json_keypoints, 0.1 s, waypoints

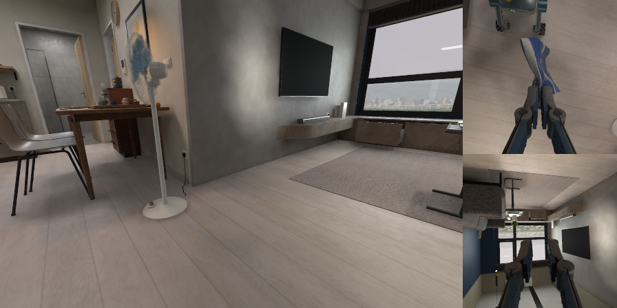R 533 -68 1045, 88 8 -46, -9 100 0, 19. L 437 122 1108, -18 5 -98, -4 100 6, 2. Base. Camera 569 127 788, 76 60 -26, 62 -79 -2
{"right": {"points": [427.3, -77.5, 1100.9, 535.1, -86.9, 1045.5, 531.5, -48.5, 1045.4]}, "left": {"points": [457.8, 115.8, 1225.8, 436.1, 133.0, 1108.4, 437.1, 110.6, 1107.1]}, "base": [0.0, 0.0, 0.000]}

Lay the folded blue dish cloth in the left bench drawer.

{"right": {"points": [427.5, -77.4, 1100.0, 535.5, -86.5, 1045.1, 531.9, -48.1, 1045.2]}, "left": {"points": [458.8, 116.4, 1225.5, 436.7, 132.1, 1108.2, 437.6, 112.2, 1107.0]}, "base": [90.0, 3.3, 0.077]}
